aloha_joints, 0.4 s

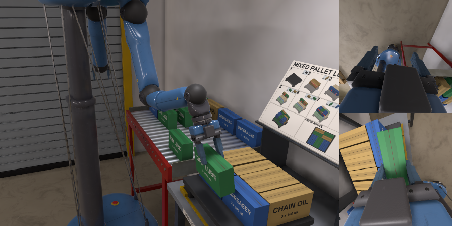R joints 92 17 95 4 -89 15, 79 -753 205, 6 -39 -92, -96 24 -16, 55. L joints 69 21 89 0 -109 1, 251 657 184, 0 0 -100, 94 -34 0, 94. Torso joints 819. Base. Camera -542 -1395 687, 53 77 -34, 83 -56 1
[1.200, 0.361, 1.549, -0.002, -1.910, 0.022, 1.00, 1.601, 0.297, 1.654, 0.068, -1.552, 0.255, 0.58, 0.819, 0.000, 0.000, 0.000]

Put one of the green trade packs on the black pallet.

[1.201, 0.362, 1.546, -0.002, -1.908, 0.021, 1.00, 1.653, 0.417, 1.342, 0.125, -1.352, 0.193, 0.47, 0.819, 0.000, 0.000, 0.000]
